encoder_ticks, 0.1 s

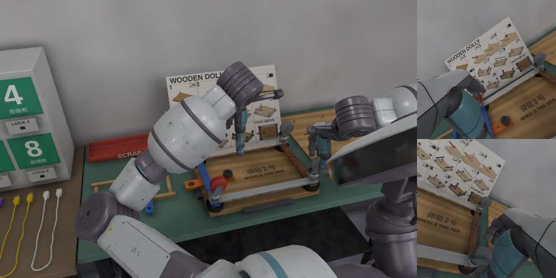R joints 136 56 -91 137 62 -95 96, 612 -167 128, 0 0 -100, 96 -28 0, 65, tips 21 15 153, 30 100 154, 6 101 154. L joints 106 33 -45 122 52 -115 61, 688 86 212, 0 0 -100, -100 0 0, 119, tips 21 14 152, 30 -130 154, 6 -130 154. Torso joints 278. Base. Camera -89 341 771, 80 -19 -57, -25 -97 -3
3601,2684,1011,3609,2756,967,3135,65,21,15,153,30,100,154,6,101,154,3256,2425,1536,3441,2636,736,2745,119,21,14,152,30,-130,154,6,-130,154,278,0,0,2048

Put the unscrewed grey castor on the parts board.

3601,2683,1011,3609,2756,968,3135,55,21,21,153,30,95,154,6,97,154,3256,2425,1536,3441,2636,736,2745,119,21,14,152,30,-130,154,6,-130,154,278,0,0,2048
